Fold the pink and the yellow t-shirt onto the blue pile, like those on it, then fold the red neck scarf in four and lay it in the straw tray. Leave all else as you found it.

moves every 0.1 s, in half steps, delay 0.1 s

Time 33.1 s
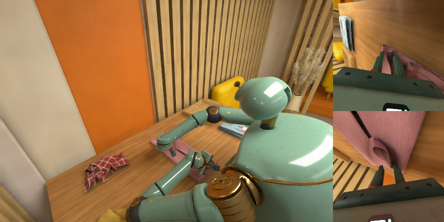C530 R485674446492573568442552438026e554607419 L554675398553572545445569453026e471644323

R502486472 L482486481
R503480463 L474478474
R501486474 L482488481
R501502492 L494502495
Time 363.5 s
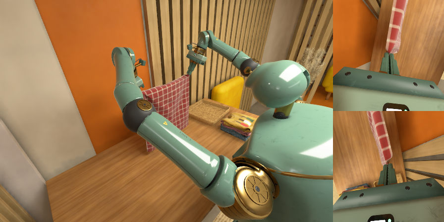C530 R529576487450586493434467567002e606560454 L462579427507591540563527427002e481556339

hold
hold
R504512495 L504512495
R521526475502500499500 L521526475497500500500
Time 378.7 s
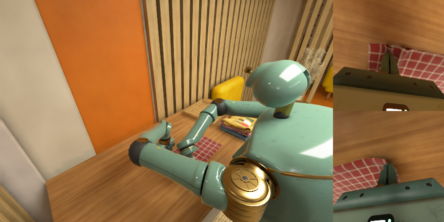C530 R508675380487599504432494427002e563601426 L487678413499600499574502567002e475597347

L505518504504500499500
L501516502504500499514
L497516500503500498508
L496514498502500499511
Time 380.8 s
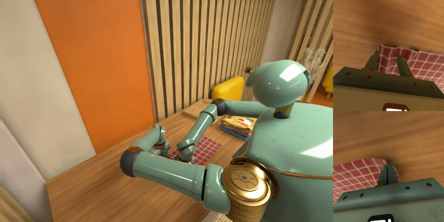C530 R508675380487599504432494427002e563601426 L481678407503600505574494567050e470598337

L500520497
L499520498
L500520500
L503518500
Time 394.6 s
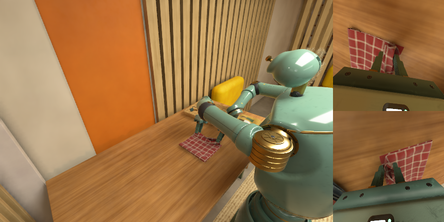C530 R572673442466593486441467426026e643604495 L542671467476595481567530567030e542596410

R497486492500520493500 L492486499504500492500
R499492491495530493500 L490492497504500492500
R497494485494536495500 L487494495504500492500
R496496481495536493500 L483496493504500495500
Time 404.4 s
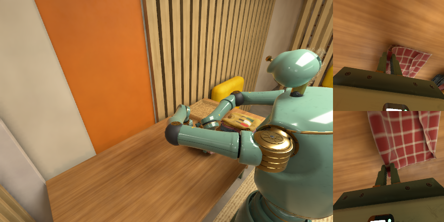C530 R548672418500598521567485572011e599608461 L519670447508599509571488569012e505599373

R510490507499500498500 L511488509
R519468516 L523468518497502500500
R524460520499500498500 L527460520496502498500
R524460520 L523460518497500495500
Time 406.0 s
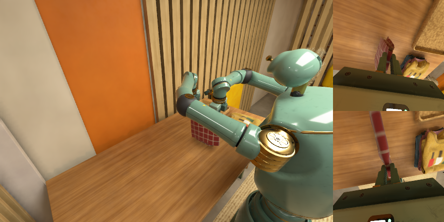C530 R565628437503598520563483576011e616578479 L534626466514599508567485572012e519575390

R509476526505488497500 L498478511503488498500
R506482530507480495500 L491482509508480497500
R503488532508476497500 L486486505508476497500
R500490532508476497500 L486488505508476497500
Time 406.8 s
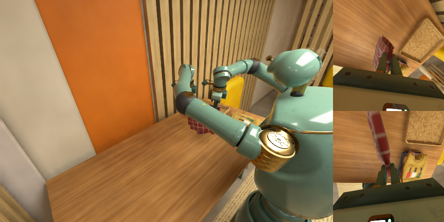C530 R566617452499595530533472590012e624565481 L528615469514597522540474588012e516573386

R492494537509476499500 L481494504508474497500
R492498537509476499500 L482498503508476497500
R491498536508476497500e511496505 L480500502508476497500
R491500536508474497500e511496505 L480502502508476497500
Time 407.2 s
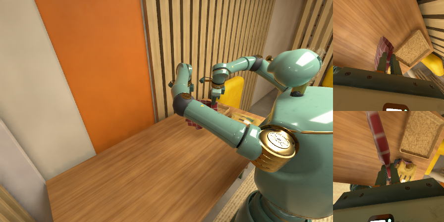C530 R564615460495594535517467593012e626562481 L524613469511595529524469592012e514573384

R490504534508476497500 L484504502508476497500
R489506533509476499500 L487506499506476498500
R487508534510474500500 L487508499507474500500
R487508534508474501500 L490510500508474501500
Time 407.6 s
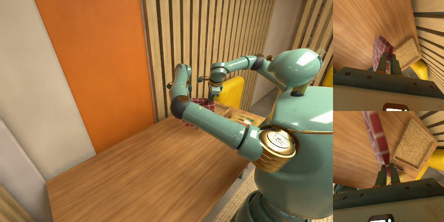C530 R561614470489591539496460592012e629561482 L520612469505593537503463593012e511574379

R485510535507474503500 L493508500510474503500
R485510535508474504500 L493508500510474503500
R484508533510474503500 L492508499507474503500
R484508536510474503500 L492508499507474503500
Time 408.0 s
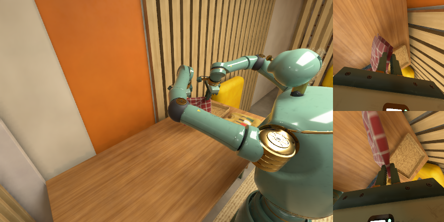C530 R558614477480589541481455587012e631562484 L518612469497591542487458590012e510575377

R483510534510474503500 L492508499507474503500
R483510534510472503500 L492510499508472504500
R483508534508472504500 L493508497510472503500
R482506533508474504500 L494508499510474503500
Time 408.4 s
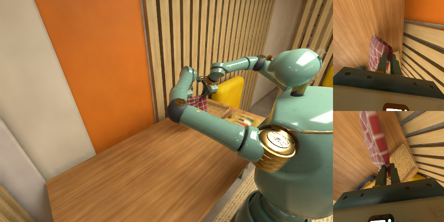C530 R553614485470586542464449578012e635564487 L516612469485588546469452582012e509575376

R480506531510474503500 L494510499507474503500
R481508528508474501500 L496510498507474503500
R484510526507474503500 L499510498507474503500
R486510525508474504500 L499508498507474503500
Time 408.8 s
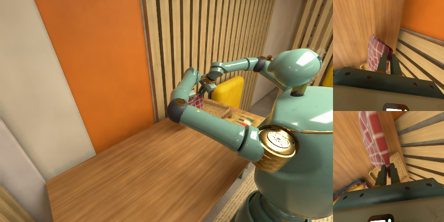C530 R548614493459582539449444565011e638567489 L515612468473584547453446570011e509574375

R485508523506476505500 L502508499508476504500
R485508520505480504500 L504508499505480504500
R488508518505482504500 L504510499503482505500
R488508518505480507500 L504510499503480505500
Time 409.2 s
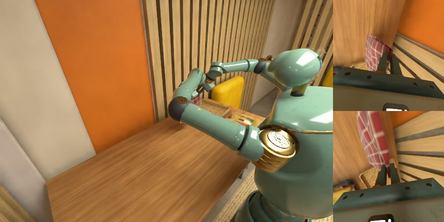C530 R545614497451580536441440554011e640569491 L515612468464581545445442560011e510573377

R489508515503480505500 L506508498503480505500
R490508514503482505500 L509508499503482505500
R490508514503482505500 L510510497503482505500
R492508513503482505500 L510510497502482503500
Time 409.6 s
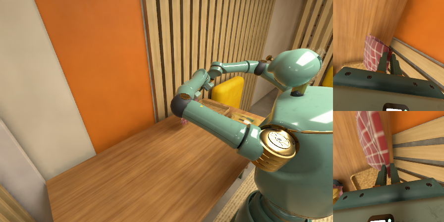C530 R542613501443577530436436543011e642573493 L517612468455579542439438549011e512572380

R496510508502488503500 L506508498501488502500
hold
R500508497
hold
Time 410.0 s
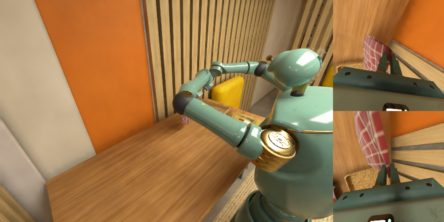C530 R540614502440575527434435537011e644575494 L518612468451578539436437544011e514570382

hold
L502510499
hold
L502510499
hold
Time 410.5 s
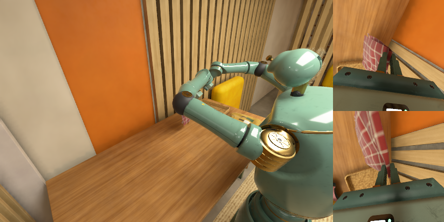C530 R541614502440575527434435538011e644575494 L518612468451578539436437544011e514570382

hold
hold
hold
hold
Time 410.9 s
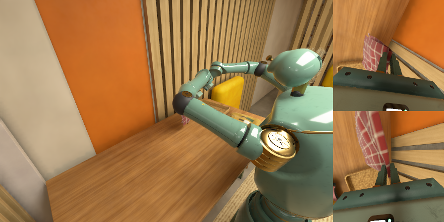C530 R541614502440575527434435538011e644575494 L518612468451578539436437544011e514570382

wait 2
B501497498
B503487490
B505473478
B508461468
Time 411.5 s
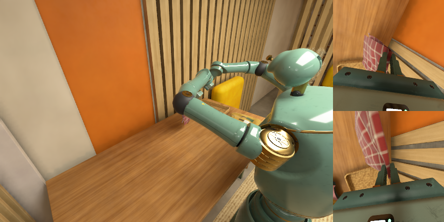C530 R545613507441576529435435539011e652574498 L522612473452578541437437545011e519571391

B509453462
B509450460
B509453463
B508463470
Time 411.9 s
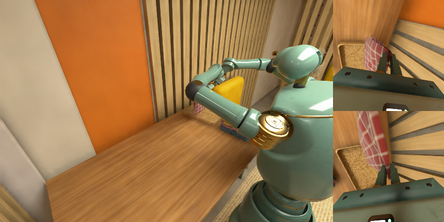C530 R577614534444575535440435546011e681575513 L550612503457578545443437553011e536570422

B505476480
B502490492
hold
hold
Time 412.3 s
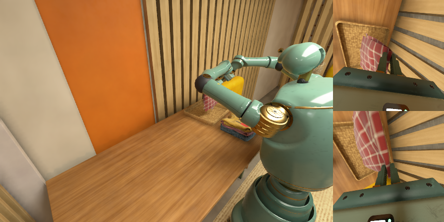C530 R591614544446575537443435549011e690575516 L562612514458578547446437556011e542570431

L502510499
hold
hold
hold
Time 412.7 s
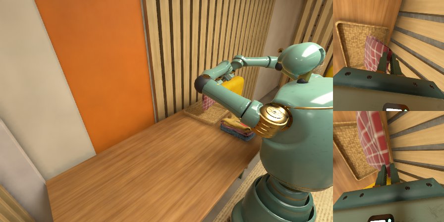C530 R591614544446575537443435549011e690575516 L562612514459578548446437556011e542570431

hold
hold
R502502499 L502502499
hold
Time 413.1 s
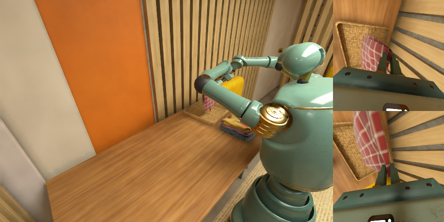C530 R590613544446576537442435549011e690574516 L562612514459578548445437556011e542570431

hold
hold
hold
hold
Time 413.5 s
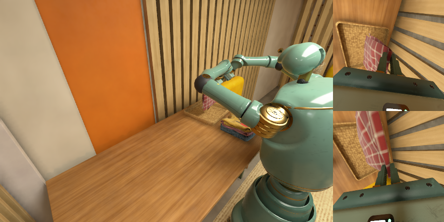C530 R590613544446575537442435549011e690574516 L562611514459578548445437555011e542570431

hold
hold
hold
hold
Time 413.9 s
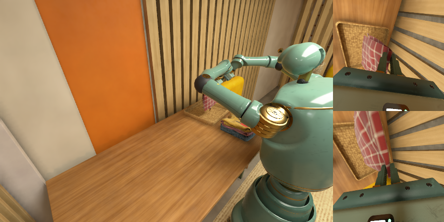C530 R590613544446575537442435549011e690574516 L562611514459578548445437555011e542570431

hold
hold
hold
R489508520502500503500 L489508520502500503500
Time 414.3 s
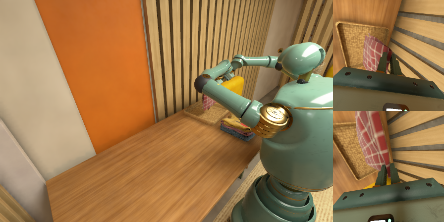C530 R590613544446575537442435549011e690574516 L562611514459578548445437555011e542570431

R477508541506500505500 L480508541506500505500
R474512546507500507500 L478512548507500507500
R477512543509500509500 L477514543509500509500
R477510541509500509500 L479512539509502509500
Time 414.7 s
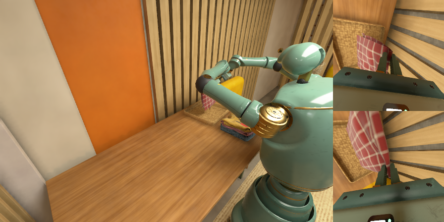C530 R585613552443572540445431547011e686577516 L557612522456574550448433553011e545573434

R479510539509500509500 L481512538509502509500
R479512537509500509500 L481514536507500507500
R482514533507500507500 L482514533507500507500
R482514530507498507500 L482514530507500507500
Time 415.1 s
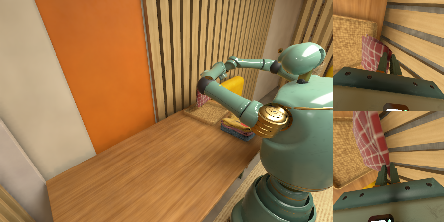C530 R581614560440567543449426543011e683580516 L553613530452569554452428550011e547575437

R482516530506498505500 L484518529507500507500
R482518530506500505500 L484518529506500505500
R482520530506500505500 L484520529506500505500
R484524526506500505500 L485522528506500505500e515508511
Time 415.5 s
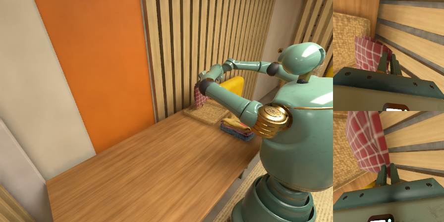C530 R576615568436562546452421539011e677584515 L548615538449564557455423546011e551580440

R486524525506500505500 L484524526506500505500e515502511
R486524522505500507500 L488524521506500505500
R488526518505500507500 L489526515506500505500
R492526513506500505500 L494526512506500505500
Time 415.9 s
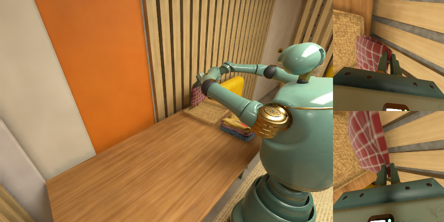C530 R573619573434558548455419536011e674588515 L545618543446560559458420543011e553581442

R499528508506500505500 L499528506503500505500
R502530503502500503500 L503530500501500502500
R505532497499500498500 L505532497498500497500
R509534491497500495500 L507536490497500495500
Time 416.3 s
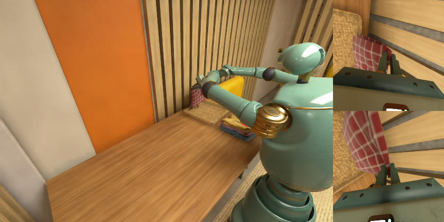C530 R572623576432554550457416533011e674592515 L544622545444557561460418540011e554584443

R511538487495500496500 L512538486497500495500
R516540484495500496500 L516540484495500496500
R518542484497500495500 L516540484495500496500
R517540483497500495500 L514540482495500496500
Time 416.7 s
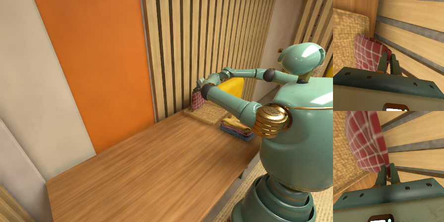C530 R575631573434558548454419536011e677594516 L547630542447561559457421543011e552587443

R516540481495500496500 L516542481495500496500
R518540480493500493500 L517542483494500495500
R519540482491500491500 L518540484491500491500
R519540482491500491500 L519540482490500490500
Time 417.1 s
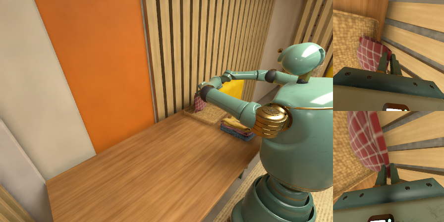C530 R578637569436562546451422539011e679595517 L550636539449564557455423546011e552589442

R521542478490500490500 L519542479490500490500
R523542477490500490500 L522540479490500490500
R523542477490500490500 L522540479490500490500
R523542477490500490500 L523540477490500490500
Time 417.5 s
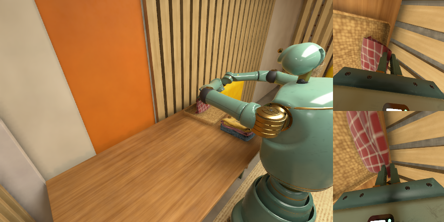C530 R583645564442571540445429545011e682596517 L555644534455573551449432552011e551592442

R522540479491500491500 L524538475491500491500
R514528485494500495500 L516526484494500495500
hold
hold
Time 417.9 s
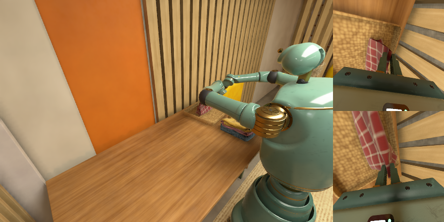C530 R587651561446576537442435548011e684597517 L559649530458578547445437555011e551593442

R500508500
hold
hold
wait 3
R507510490498500497500 L510510490499500498500
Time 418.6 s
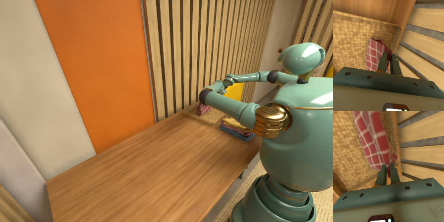C530 R587651561446576536442435549011e684597517 L559649530459578547445438555011e551593442

R514510482495500493500 L519512482497500495500
R519510482495500493500 L519512479495500493500
R519510482493500493500 L518514480493500493500
R519514482493500493500 L517516483493500493500e499492498
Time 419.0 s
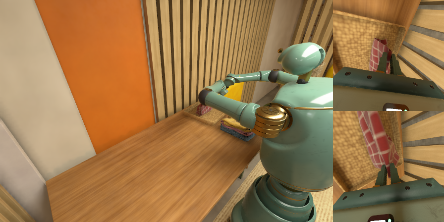C530 R590651557449579534439439550011e685596518 L563650527462581545443441557011e550593441

R519514482493500493500 L519516482494500492500
R519514482494500495500 L518514480495500493500
R517514483495500493500 L516516481494500495500
R516516484494500492500 L517518483493500493500
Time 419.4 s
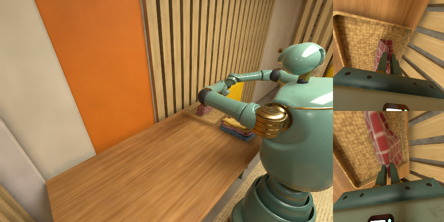C530 R595653553453583530436445554011e688594518 L567652522466585540440448560011e549592441

R516518484491500491500 L517520483491500491500
R516524481491500491500 L517524483491500491500
R514528482491500491500 L517528483493500493500
R514532482491500491500 L516534484493500493500
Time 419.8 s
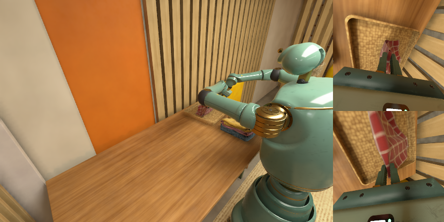C530 R599656549459588524433453557011e688594518 L571655519472589535437455563011e549594440

R514536482491500491500 L516536484491500491500
R516538484493500493500 L516536484491500491500
R514536485493500493500 L512536486493500493500
R507526490 L507526493497500495500
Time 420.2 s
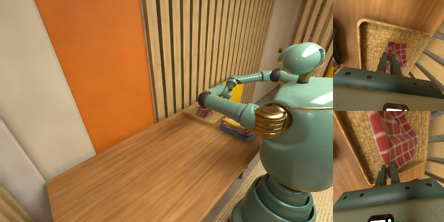C530 R602662546464592519430461560011e688596518 L575662515477593530434463565011e549598440

R502514496
hold
hold
R491484511505500504500 L491486509505500507500
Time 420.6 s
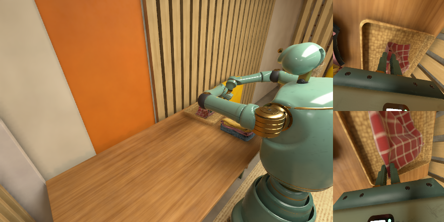C530 R602663545465592518430461560011e688596518 L575662515478593529434464565011e549598440

R481460521510500510500 L479462519510500510500
R479454522512500514500 L476452522511500512500
R477458523512500514500 L475456520512500514500
R475458523514500512500 L475458523514500512500
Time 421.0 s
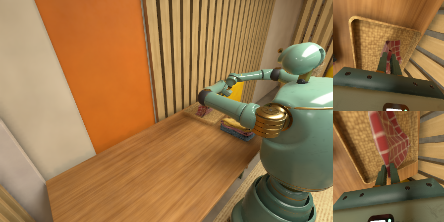C530 R598653550458587525433452557011e688593518 L570652519471589535437455563011e549593440

R476460522513500511500 L473460524514500512500
R476462522511500512500 L476462525511500512500
R476462525512500514500 L477460526512500514500
R475462523512500514500 L477460523511500512500
